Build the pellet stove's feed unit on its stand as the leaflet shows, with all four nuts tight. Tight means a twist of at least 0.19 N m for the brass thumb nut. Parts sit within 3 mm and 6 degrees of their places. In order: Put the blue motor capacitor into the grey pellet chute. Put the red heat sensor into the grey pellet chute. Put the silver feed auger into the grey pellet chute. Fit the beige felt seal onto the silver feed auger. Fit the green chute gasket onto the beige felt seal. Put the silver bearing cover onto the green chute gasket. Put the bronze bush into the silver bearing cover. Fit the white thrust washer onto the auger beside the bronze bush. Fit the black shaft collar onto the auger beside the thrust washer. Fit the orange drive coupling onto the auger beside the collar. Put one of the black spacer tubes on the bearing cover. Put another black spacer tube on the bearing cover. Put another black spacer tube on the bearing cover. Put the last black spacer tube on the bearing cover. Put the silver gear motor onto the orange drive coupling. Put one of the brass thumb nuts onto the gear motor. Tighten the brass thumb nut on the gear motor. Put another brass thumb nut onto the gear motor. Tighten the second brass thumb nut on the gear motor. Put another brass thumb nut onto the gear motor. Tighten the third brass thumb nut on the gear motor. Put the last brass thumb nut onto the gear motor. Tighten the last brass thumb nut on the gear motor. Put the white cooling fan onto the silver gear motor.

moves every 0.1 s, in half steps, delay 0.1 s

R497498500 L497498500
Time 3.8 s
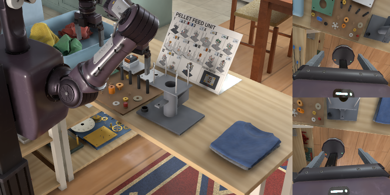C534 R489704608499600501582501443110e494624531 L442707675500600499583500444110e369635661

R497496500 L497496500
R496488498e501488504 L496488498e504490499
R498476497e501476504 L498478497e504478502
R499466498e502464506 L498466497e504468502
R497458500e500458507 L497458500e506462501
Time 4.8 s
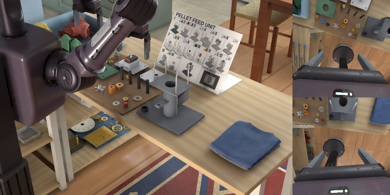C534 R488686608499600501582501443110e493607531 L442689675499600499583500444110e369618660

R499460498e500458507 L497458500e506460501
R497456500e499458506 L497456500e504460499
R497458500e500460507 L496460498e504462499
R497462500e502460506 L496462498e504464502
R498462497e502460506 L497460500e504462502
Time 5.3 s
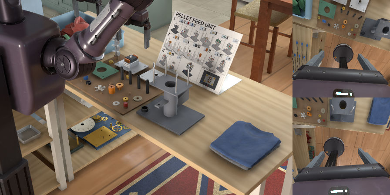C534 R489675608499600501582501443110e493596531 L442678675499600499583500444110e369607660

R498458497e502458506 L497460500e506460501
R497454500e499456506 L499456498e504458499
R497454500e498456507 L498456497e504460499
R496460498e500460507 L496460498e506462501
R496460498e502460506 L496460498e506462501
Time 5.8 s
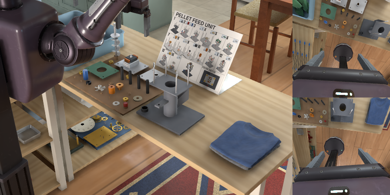C534 R489663608499600501582501443110e493585531 L442667675499600499583500444110e369595660

R497458500e500458507 L497458500e506462501
R497460500e500458507 L497460500e506462501
R497468500e503462508 L496468498e504464502
R498478497e506470508 L496478498e504472505
R498488497 L497488500
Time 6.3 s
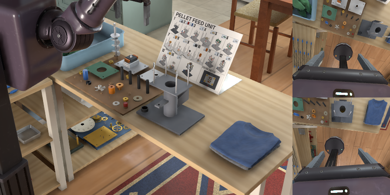C534 R489654608499600501582501443110e494575531 L442658675499600499583500444110e369585661

hold
hold
hold
hold
R507504490498506501500 L491518484500506500500e496500501
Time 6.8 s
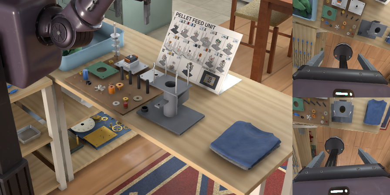C534 R489654608499600501582501443110e494574531 L442658676499600499583500444110e369585661

R522512479494512502500 L487542472500512500500e488504507
R537520463491520504500 L485564463500516500500e488522521
R547524453489526506500 L487580465500520500500e493534528
R551528448488528507500 L483590477500522500500e493538528
R548528444488528507500e500502490 L478590497500522500500e492538526
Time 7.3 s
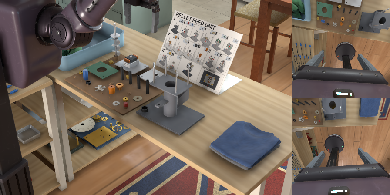C534 R499660598494600493569499428110e497578528 L439676668499600500572500431110e366591666

R542526442488528507500e495498486 L472580523500522500500e489534523
R536522438489526506500e495498486 L470568544500522497500e487530520
R531524435489526506500e496498488 L472550546500518497500
R530524433488528507500e499502488 L477532537500512500500
R528526430488528507500e494498492 L487516520500506500500
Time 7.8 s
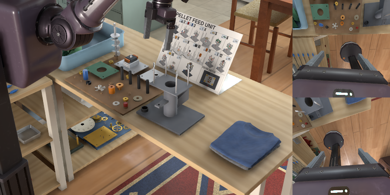C534 R510667581483597485549495413110e496579522 L432693677499600499559500419110e362597670

R528526427488528507500e494498492
R523524423489528508500e500506487
R516524424490526507500e498502487
R510524423490526507500e492496493
R505522426489526508500e497500492
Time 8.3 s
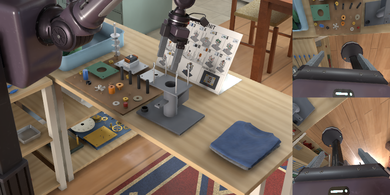C534 R517675560471594481525489404110e494579517 L432694678499600500558500419110e362598671

R502516442490522507500
R501510457492516503500
R498504477496508501500
hold
R496498498500500500500
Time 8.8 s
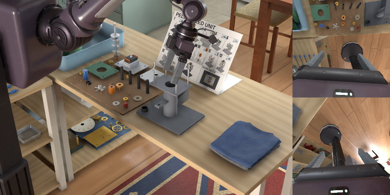C534 R517678551465592481513484402110e494580514 L432694678499600500559500419110e362598671

hold
hold
L497498500
R494498499
R493498498 L494496499
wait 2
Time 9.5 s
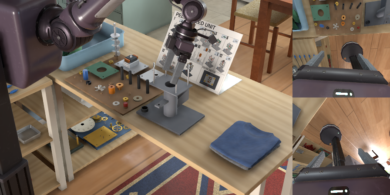C534 R517678551465592481513484402110e494580514 L432694678499600500559500419110e362598671

hold
hold
B503497497
B510488487
R500498500 B519475474
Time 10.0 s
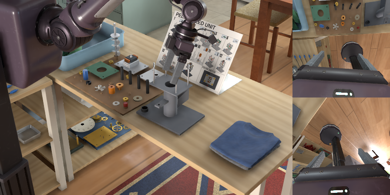C534 R518677549465592481512484402110e496580513 L435693678500600500557500418110e366598671

B527465464
B532459458
B532458457
B528462462
B521472472
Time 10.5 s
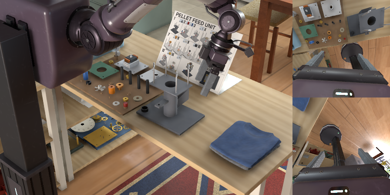C534 R546679530462591487497484401110e514580498 L482694670498600500544500410110e409598674

B511485484
hold
hold
hold
hold
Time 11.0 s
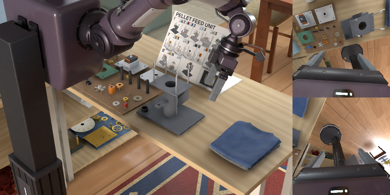C534 R544676527463592488494484401110e516580494 L485693668500600500542500409110e416598674

hold
hold
L499498496
hold
hold
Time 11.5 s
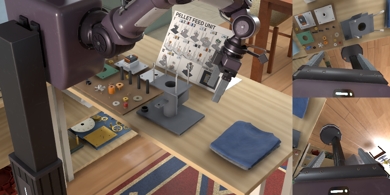C534 R547678526462592488494484401110e517580494 L488694667499600500542500409110e417598673

hold
L492518503500492497460
L490540507504484495460
L488564521504476492460
L485580536506470491500e481562531
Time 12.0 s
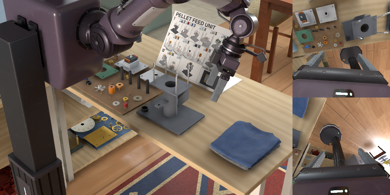C534 R547678526462592488494484401110e517580495 L486702670503600502552500414109e415603676

L474586549508466487500e474572532
L463582557509464488460e460572530
R494498499 L454578562509462488464e452574526
L449574562512464489500e444582522
L442568563513464490500e443572514
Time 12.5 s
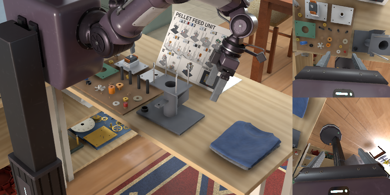C534 R547678526462592488494484401110e517580494 L477724685510599512577500437056e403623684

L436564565511464492500
L434558566511464492500
L430556564512464493500e449542498
L429556562514464495500
L428554563514464495500
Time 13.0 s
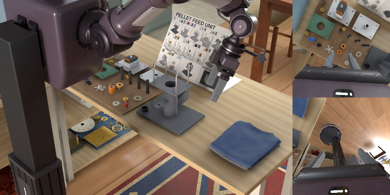C534 R547678526462592488494484401110e517580495 L459741703509596527594500467044e388635684

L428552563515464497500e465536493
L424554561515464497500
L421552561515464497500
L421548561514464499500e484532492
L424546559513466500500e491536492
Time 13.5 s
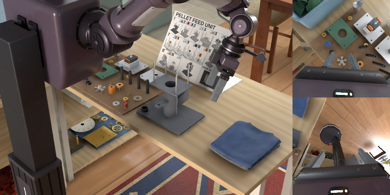C534 R547677526462592488494484401110e517580495 L438756721499591541600500501044e380644682

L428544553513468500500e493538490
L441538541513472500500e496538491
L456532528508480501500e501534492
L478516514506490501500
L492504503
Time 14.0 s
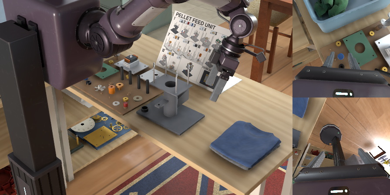C534 R547677526462592488494484401110e517580495 L424766731488587548597500523044e379652680

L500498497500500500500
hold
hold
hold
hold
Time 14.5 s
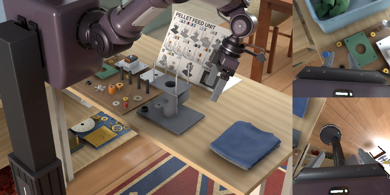C534 R547678526462592488494484401110e517580495 L424766731488587548597500524044e379652680

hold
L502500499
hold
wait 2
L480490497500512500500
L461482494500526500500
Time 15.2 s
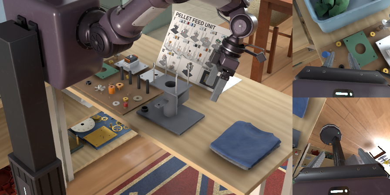C534 R547678526462592488494484401110e517580495 L423765731490587548598500520044e377651680

L444486489500538500500
L441494484500542497500
L448504486502538499500
L464514492500530500500
L483512497500516500500
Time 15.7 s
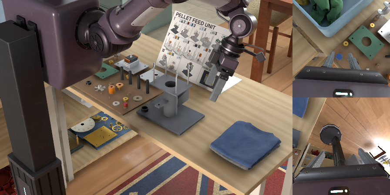C534 R546677526462592488494484401110e517580495 L410765728507587549599500486044e361645675

hold
L499498498
L498498497500500500500
L498500497
L498516497
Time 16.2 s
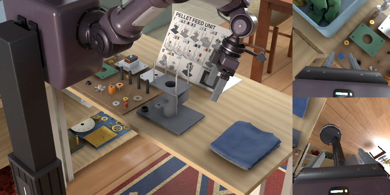C534 R547678526462592488494484401110e517580495 L410766728508587549599500484044e360645674

L497532500
L500538500
L502538499
L500530500
L499520498
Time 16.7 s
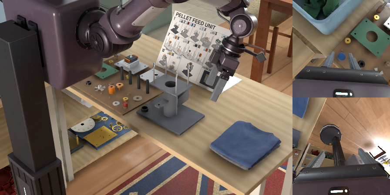C534 R547678526462592488494484401110e517580495 L410775729508587549599500484044e366650676

L499508498
hold
hold
L499498498500500500466
hold
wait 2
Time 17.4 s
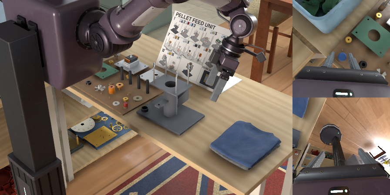C534 R547678526462592488494484401110e517580495 L409777729508587549599500484044e366651676

hold
hold
hold
hold
L500476497e494484502
L505454496500502500500e483470500
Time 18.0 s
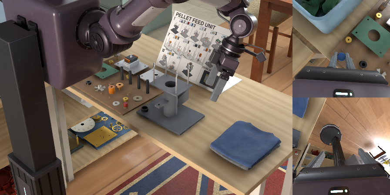C534 R547678526462592488494484401110e517580495 L409776728508587549599500484023e366650676

L520440490500506500500
L539438476500510500500
L564442462500512500500
L580452451500514500500
L587462443500516500500
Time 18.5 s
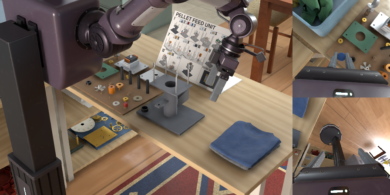C534 R546677526462592488494484401110e517580495 L421761722512587548597500476023e361644675

L588470437500516500500
L587478433500516500500e540506517
L584484433500514500500e550508520
L583488431502514499500e553514518
L583492427500516500500
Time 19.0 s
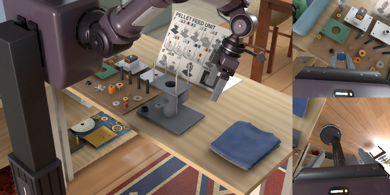C534 R547678526462592488494484401110e517580495 L445754705519587546593500462023e371646679

L580496426500516500500
L579502425500514500500
L579506425500514500500e575530507
L576512424499516498500e578528502
L576516424499516498500e579530496
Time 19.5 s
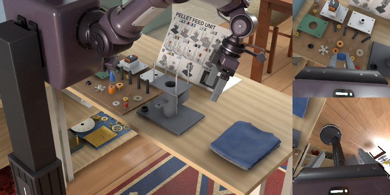C534 R547678526462592488494484401110e517580495 L467755685525587543586500449023e390653681

L572520422500516500500e579536489
L570524426500514500500e579538482
L566530431500514500500e575538477
L562532442500514497500e568532474
L552532452499512498500e558526474
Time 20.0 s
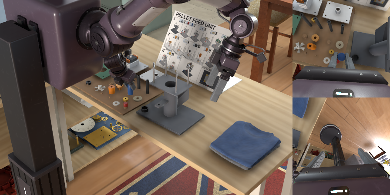C534 R547678526462592488494484401110e517580495 L487762665531587539578500438023e410663677

L542526466500508500500
L532524476500508500500
L525520484
L517514490499504498500
hold
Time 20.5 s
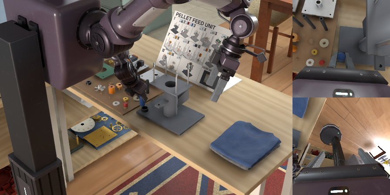C534 R547678526462592488494484401110e517580495 L498769658534587536574500432023e419668671

L500500500
L498498501
hold
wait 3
L496498501
hold
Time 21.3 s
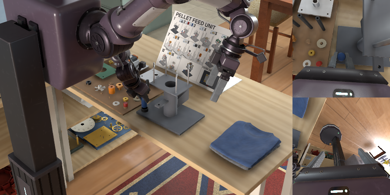C534 R547678526462592488494484401110e517580495 L499770657534587536573499432023e419668671

hold
hold
L499500498
L499500498502500499500
L500500500
L500500500502500499500
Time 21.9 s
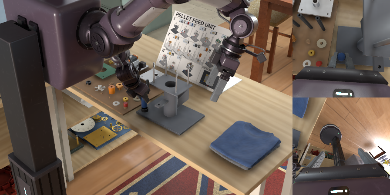C534 R547678526462592488494484401110e517580495 L499770657534587536573500432023e419668671

L500502500
L500504500
L497506500
L497508500
L497508500
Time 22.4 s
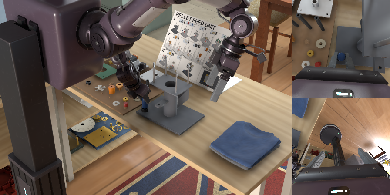C534 R547678526462592488494484401110e517580495 L499772657535586537573500432023e420668671

L497508500
L497510500
L498510501
L498510501e509500496
L498510501e509500496
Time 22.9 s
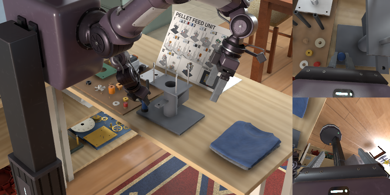C534 R547678526462592488494484401110e517580495 L499774657535586537573500432023e421669670

L498512501e506504495
L498514501e505506494
L498512501499500498500e504506495
L498508501e505502496
hold
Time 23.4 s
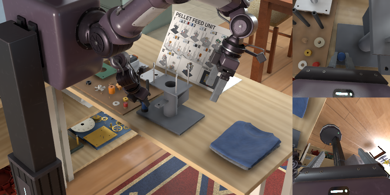C534 R547678526462592488494484401110e517580495 L499775657535586537573499432023e422669669

hold
hold
L498506501
L498504501500500500521
hold
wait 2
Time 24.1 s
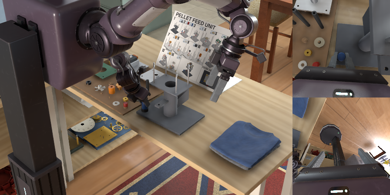C534 R547678526462592488494484401110e517580495 L499776657535586537573500432034e422669669

hold
hold
hold
hold
hold
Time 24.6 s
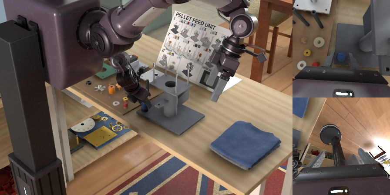C534 R547678526462592488494484401110e517580495 L499776657535586537573499432044e422669669

L490476493
L479456485
L464456495495498504500
L448468511492494509494
L428482531488492511500e452478526
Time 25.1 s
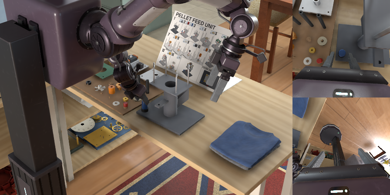C534 R547678526462592488494484401110e517580495 L494768656533588535574499433044e414667674

L419496542485492513500
L431508541485494513504
L450516530488496511500
L472512513
L492504503
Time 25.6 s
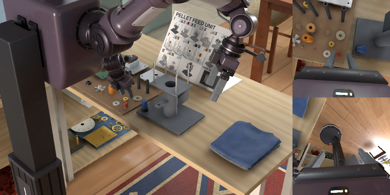C534 R547678526462592488494484401110e517580495 L477769665521594526578500437038e403663678

L497500500
hold
hold
hold
L498516501
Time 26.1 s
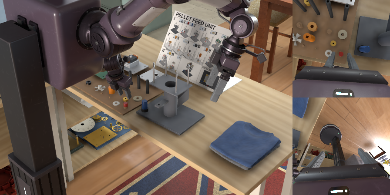C534 R547678526462592488494484401110e517580495 L477769665521594526578500437038e403663678

L500534503
L497540500e516514491
L498538497e516512491
L500530500e513514490
L497522500e508510494
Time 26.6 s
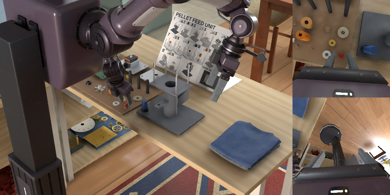C534 R547678526462592488494484401110e517580495 L477779665521594526578500437038e406667675

L496510501
hold
hold
L499498498500500500471
hold
hold
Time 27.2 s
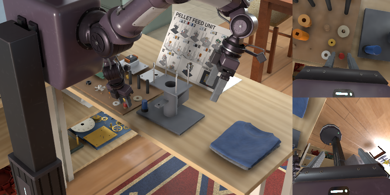C534 R547678526462592488494484401110e517580495 L477780665521594526578500437038e407667675

hold
hold
hold
hold
hold
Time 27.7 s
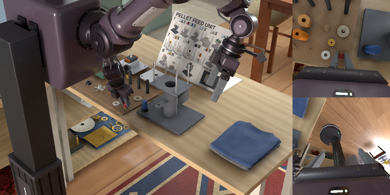C534 R547678526462592488494484401110e517580495 L477780665521594526578500437018e407667675

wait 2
L496480501
L499460498
L512450489500504500500
L527450475500508500500
L546450458500510500500e539492496
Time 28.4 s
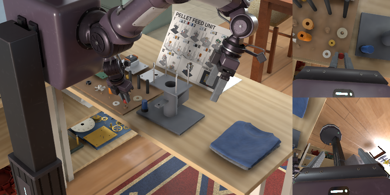C534 R547678526462592488494484401110e517580495 L479772663522594526576500435018e406665676

L560452443500512500500e557496490
L566454441500512500500e564502482
L566460441500512500500e565504477
L564462445500512500500e565502474
L559466449500512500500e561500472
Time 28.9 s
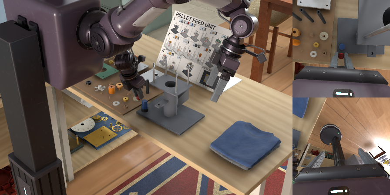C534 R547678526462592488494484401110e517580495 L497760648525594523568500427018e423664672

L553474454500510500500e554500472
L547482460500508500500e550500473
L540490470500506500500
L533496478499506498500
L524500485
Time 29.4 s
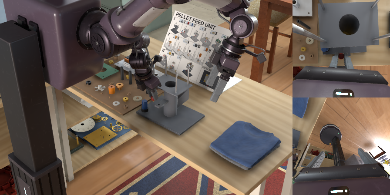C534 R547678526462592488494484401110e517580495 L510755638526594521562500422018e434665665

L514504492502502499500
L506502495
L500500500500502500500
hold
hold
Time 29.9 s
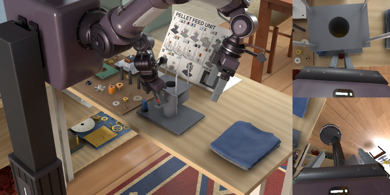C534 R547678526462592488494484401110e517580495 L514756636527594520560500420018e436665664

hold
L497500500
L496502498
L496504498
L496506501
L497508502
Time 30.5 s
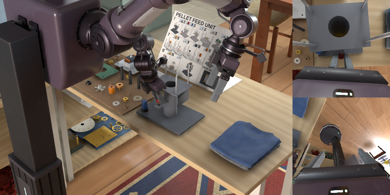C534 R547678526462592488494484401110e517580495 L514757636527594520560500420018e436666663

L497508500
L497506500
L497506500
L497506502
L496506501
